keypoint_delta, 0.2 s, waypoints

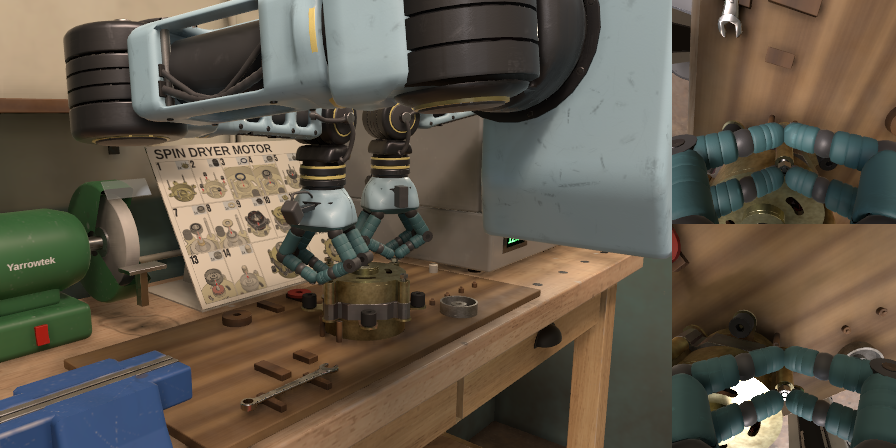R 82 225 908, 0 100 0, 95 -1 30, 0, tips 19 -6 109, 19 7 109, -19 9 109, -19 -8 109. L -17 225 769, 0 100 1, -89 0 46, 0, tips 18 7 108, 19 -7 108, -19 -8 109, -19 9 109. Base. Camera 318, 0 18 98, 100 0 0

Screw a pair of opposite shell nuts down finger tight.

R512502499499499514499499490t500501500i500498499m500496498r500503499 L493500509508501509490501491t500499499i500501499m500502499r500497499 B500500500
